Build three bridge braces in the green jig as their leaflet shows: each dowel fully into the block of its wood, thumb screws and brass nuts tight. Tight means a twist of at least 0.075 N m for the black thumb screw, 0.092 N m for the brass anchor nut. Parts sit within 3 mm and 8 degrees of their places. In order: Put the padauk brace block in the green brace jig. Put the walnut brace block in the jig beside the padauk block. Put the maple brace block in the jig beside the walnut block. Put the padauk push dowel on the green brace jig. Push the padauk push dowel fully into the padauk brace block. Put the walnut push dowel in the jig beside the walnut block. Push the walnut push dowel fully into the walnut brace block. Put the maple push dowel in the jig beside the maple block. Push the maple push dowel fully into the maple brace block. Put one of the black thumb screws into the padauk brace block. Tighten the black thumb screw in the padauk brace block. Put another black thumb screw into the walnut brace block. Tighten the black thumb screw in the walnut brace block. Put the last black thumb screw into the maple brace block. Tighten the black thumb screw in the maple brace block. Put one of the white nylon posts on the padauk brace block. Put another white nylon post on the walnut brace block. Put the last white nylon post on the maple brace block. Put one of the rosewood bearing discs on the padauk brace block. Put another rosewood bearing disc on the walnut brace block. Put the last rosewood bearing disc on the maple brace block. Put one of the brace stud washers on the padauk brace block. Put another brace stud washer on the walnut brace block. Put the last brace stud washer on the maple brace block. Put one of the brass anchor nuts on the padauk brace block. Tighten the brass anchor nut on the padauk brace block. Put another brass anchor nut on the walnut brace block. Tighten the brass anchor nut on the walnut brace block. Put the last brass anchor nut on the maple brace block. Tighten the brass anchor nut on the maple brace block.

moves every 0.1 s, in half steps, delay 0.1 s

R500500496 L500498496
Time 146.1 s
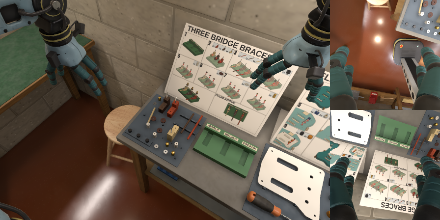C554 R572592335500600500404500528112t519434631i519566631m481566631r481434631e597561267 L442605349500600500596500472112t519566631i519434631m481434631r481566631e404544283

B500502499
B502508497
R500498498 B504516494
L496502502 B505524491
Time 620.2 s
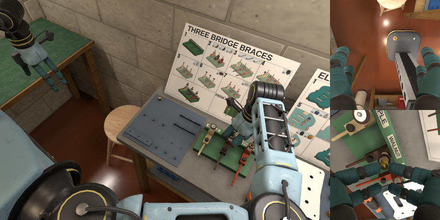C554 R563654332499600500578501563009t519487609i519512609m481512609r481487609e540594260 L401628376500600500585500447112t519566631i519434631m481434631r481566631e332545360

R507498521502350500500
R503498522502350500500e500494529
R496498521502350500500
R492498520500352498500
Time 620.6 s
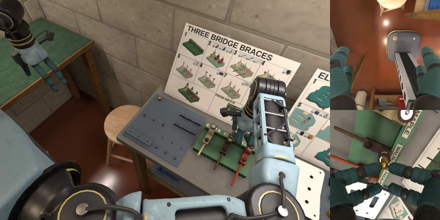C554 R565654336499600500504500600009t519487609i519512609m481512609r481487609e540594264 L401628376500600500585500447112t519566631i519434631m481434631r481566631e331545360

R486498519500352498500
R483498518500350500500
R480498512500350500500
R477500509500350500500
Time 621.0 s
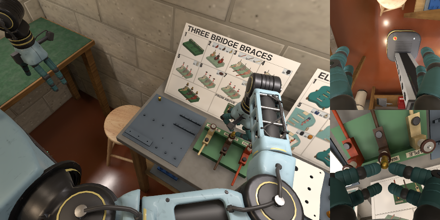C554 R563653339500600499428501570009t519487609i519512609m481512609r481487609e540594267 L401628376500600500585500447112t519566631i519434631m481434631r481566631e331545360

R474500504500350500500e500496500
R475498499500350500500e501492496
R476498493500352500500e502490489
R477498491502356500500
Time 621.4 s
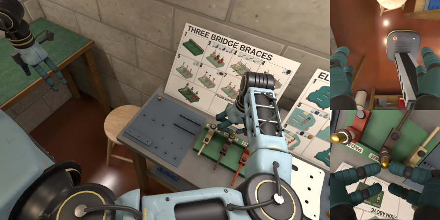C554 R560654340500600499400500491009t519487609i519512609m481512609r481487609e540593267 L401628376500600500585500447112t519566631i519434631m481434631r481566631e331545360

R479500486500366500500
R484498485500382500500
R489498488500410500500
R494498491500440502500
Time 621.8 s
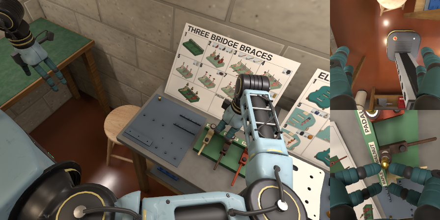C554 R557653339501600500435501424009t519487609i519512609m481512609r481487609e540593264 L401628376500600500585500447112t519566631i519434631m481434631r481566631e331545360

R495500495500468500500
R497500497500486500500
hold
hold
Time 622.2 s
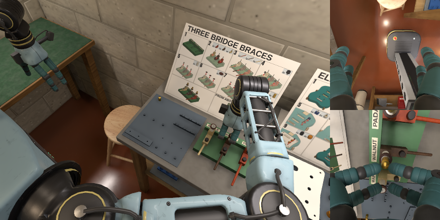C554 R556654338501600500457501410009t519487609i519512609m481512609r481487609e540593263 L401628376500600500585500447112t519566631i519434631m481434631r481566631e331545360

R498498498
Rt500502500i500498500m500498500r500502500
Rt500505500i500495500m500495500r500505500
hold
Rt500505500i500495500m500495500r500505500
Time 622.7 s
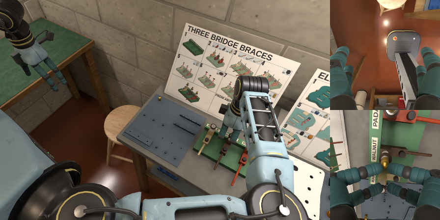C554 R556653338501600500457501410004t519490609i519510609m481510609r481490609e540593263 L401628376500600500585500447112t519566631i519434631m481434631r481566631e331545360

Rt500499500i500501500m500495500r500505500
Rt500501499i500498498m500499499r500501499
Rt500503497i500496496m500498497r500502497
R500500500500508500500t500503498i500496497
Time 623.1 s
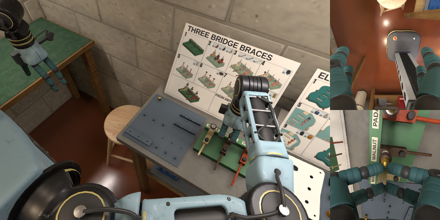C554 R556653338501600500457501410002t519491609i519509609m481507609r481493609e540593263 L401628376500600500585500447112t519566631i519434631m481434631r481566631e331545360

R500500502500520500500i500495498m500497498r500503498
R505502505500556500500i500494497m500497498r500503498
R508502510500594500500t500504498m500496498r500504498
R515502511500626500500e498500521
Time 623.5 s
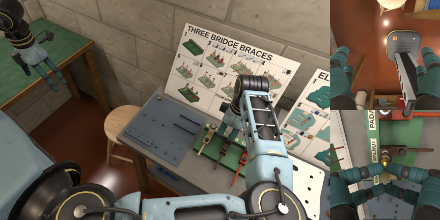C554 R556653339501600500442500419002t519491609i519509609m481506608r481494608e540593263 L401628376500600500585500447112t519566631i519434631m481434631r481566631e331545360

R519502510500642500500t500505497i500493495m500495497r500505497e498500521
R522502508500648500500e498500517
R523502501502650500500e499504513
R522502497502650500500e499502506
